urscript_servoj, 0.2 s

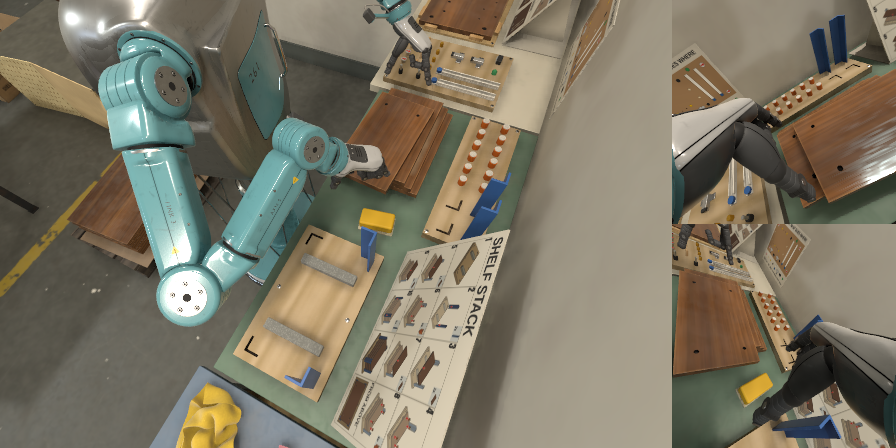R joints 24 55 -27 144 46 -81 42, 363 -188 207, -3 12 -99, 94 35 1, 70, tips 15 -12 123, 15 103 124, 6 44 74. L joints 62 61 -74 119 53 -49 50, 452 183 160, -7 -23 -97, -95 32 -1, 71, tips 15 12 123, 15 -104 124, 6 -44 74. Torso joints 362. Base. Camera 404 -595 808, -12 44 -89, 99 14 -6
servoj([0.4199, 0.9655, -0.4758, 2.5096, 0.8054, -1.4080, 0.7340]) # right
rq_move(69) # right
set_thumb([0.015, -0.012, 0.123]) # right
set_index([0.015, 0.103, 0.124]) # right
set_middle([0.006, 0.044, 0.074]) # right
servoj([1.0775, 1.0694, -1.2942, 2.0803, 0.9258, -0.8568, 0.8653]) # left
rq_move(66) # left
set_thumb([0.015, 0.012, 0.123]) # left
set_index([0.015, -0.104, 0.124]) # left
set_middle([0.006, -0.044, 0.074]) # left
set_torso([0.362])
set_base([0.000, 0.000, 0.0000])

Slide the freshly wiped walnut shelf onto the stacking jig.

servoj([0.3948, 0.9013, -0.5187, 2.5098, 0.6778, -1.4511, 0.8280]) # right
rq_move(117) # right
set_thumb([0.015, 0.003, 0.124]) # right
set_index([0.015, 0.092, 0.126]) # right
set_middle([0.006, 0.043, 0.074]) # right
servoj([1.0701, 1.0657, -1.2993, 2.0652, 0.9280, -0.8405, 0.8471]) # left
rq_move(116) # left
set_thumb([0.015, -0.003, 0.124]) # left
set_index([0.015, -0.093, 0.125]) # left
